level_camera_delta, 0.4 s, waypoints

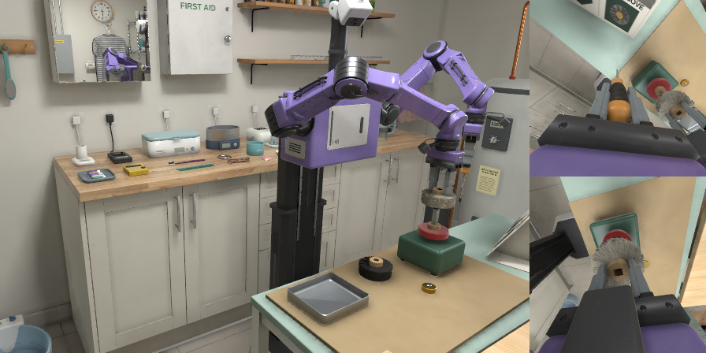R 547 395 1234, 0 100 0, 56 0 -83, 39. L 683 335 1371, 0 100 0, -43 0 -90, 30. Base. Camera 657, 1 29 96, 100 -2 0

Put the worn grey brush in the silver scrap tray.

R380510418501493500490 L500500500500500500491 B500500500
